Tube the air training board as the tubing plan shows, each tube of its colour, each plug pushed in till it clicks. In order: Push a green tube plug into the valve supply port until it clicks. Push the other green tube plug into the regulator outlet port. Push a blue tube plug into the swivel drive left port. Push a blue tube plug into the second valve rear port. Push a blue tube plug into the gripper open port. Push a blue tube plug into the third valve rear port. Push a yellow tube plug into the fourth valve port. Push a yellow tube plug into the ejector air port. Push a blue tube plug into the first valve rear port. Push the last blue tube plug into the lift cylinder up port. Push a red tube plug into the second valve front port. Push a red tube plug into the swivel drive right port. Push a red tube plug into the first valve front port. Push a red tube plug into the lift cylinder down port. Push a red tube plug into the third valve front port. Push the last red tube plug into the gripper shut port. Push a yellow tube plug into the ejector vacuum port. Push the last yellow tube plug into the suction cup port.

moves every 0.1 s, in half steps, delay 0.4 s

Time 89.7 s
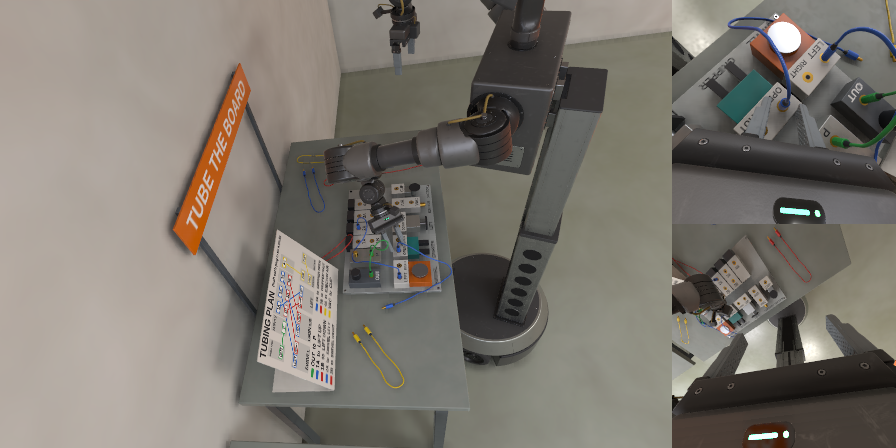C550 R518672543500600500543500590110e550603596 L496791453529577443410501456035e465690457

L487434528539460482500
L484426528542454481500
L482416527540452483500
L480408500535444484500
L481410458526436482500
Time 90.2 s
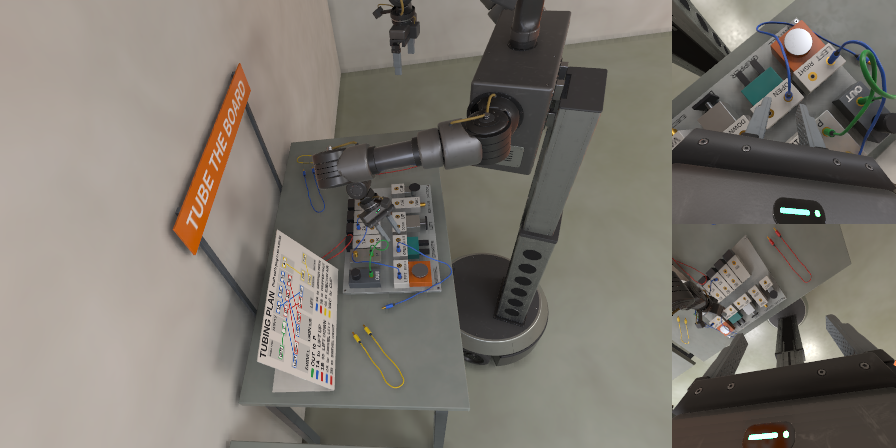C550 R518673543500600500543500590110e550603596 L493776459547582468423521439035e459676436

L485422414514426481500
L491440383503422482500e602478309
L493470370491424486500e610488337
L493504367481428488500e608496373
L493540377472438494500
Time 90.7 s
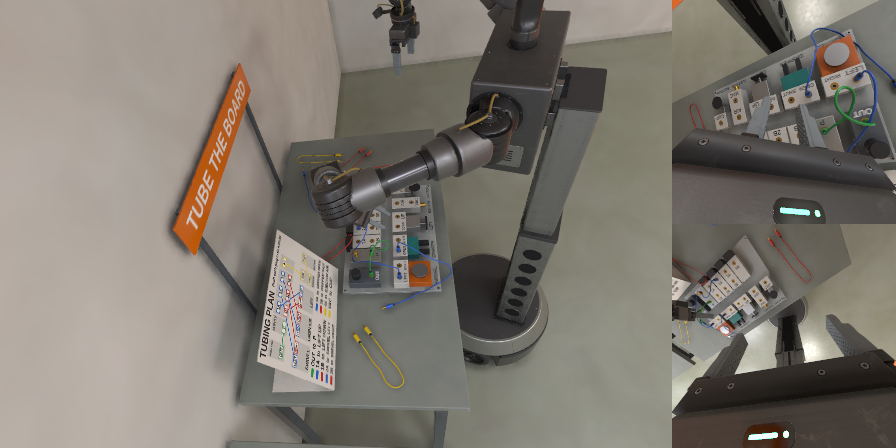C550 R518673544500600499543500590110e550603596 L488755454561577517464547419035e468667394

L493564387463450500500
L495584391455464504500
L493592397451478505500
L493598412455488506500
L493600440464498508500
